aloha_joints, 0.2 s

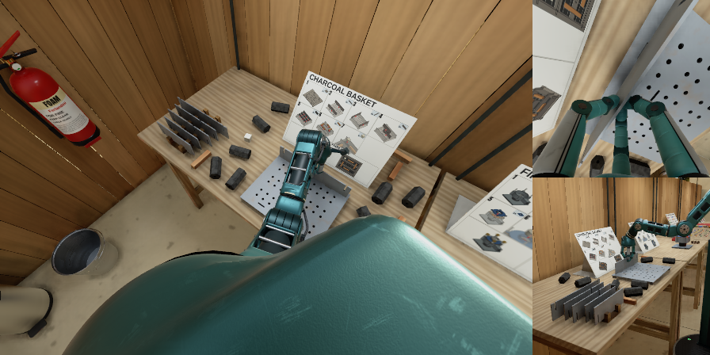R joints 62 32 70 -15 -63 -160, 314 -496 82, -1 -4 -100, -17 98 -4, 0, tips 0 -11 152, 6 3 151, -5 3 151. Torso joints 786. Base. Camera 81 -47 805, 38 -35 -86, -67 -74 0
[1.077, 0.557, 1.228, -0.256, -1.092, -2.792, 0.00, 0.000, -0.011, 0.152, 0.006, 0.003, 0.151, -0.005, 0.003, 0.151, 0.786, 0.000, 0.000, 0.000]

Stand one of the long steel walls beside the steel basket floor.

[1.076, 0.555, 1.237, -0.257, -1.097, -2.793, 0.16, 0.000, 0.013, 0.138, -0.020, -0.012, 0.130, 0.020, -0.012, 0.130, 0.786, 0.000, 0.000, 0.000]
